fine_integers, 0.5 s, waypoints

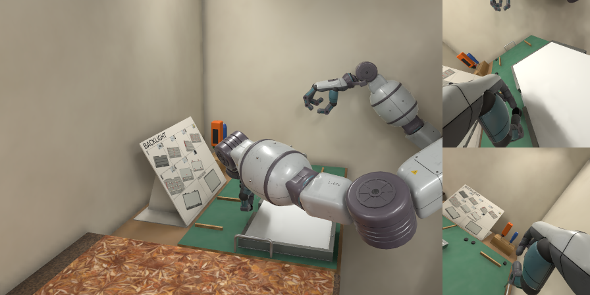R 586 -483 272, 37 3 -93, 92 8 37, 6, tips 24 39 133, 26 77 136, 9 54 93. L 729 55 60, 0 0 -100, -8 100 0, 6, tips 24 -38 133, 27 -75 135, 8 -54 84. Base. Camera 444 1195 599, 30 -91 -28, -95 -31 -1
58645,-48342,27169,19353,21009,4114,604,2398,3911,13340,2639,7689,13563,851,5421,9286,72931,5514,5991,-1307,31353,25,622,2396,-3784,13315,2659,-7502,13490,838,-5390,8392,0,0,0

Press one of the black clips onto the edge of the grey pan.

58610,-48206,27276,19346,20998,4089,601,2405,3914,13341,2641,7614,13537,848,5424,9263,71366,12981,6962,-4061,31130,-15,0,2495,-4386,13095,2759,-7022,13273,839,-5489,7989,23,43,1
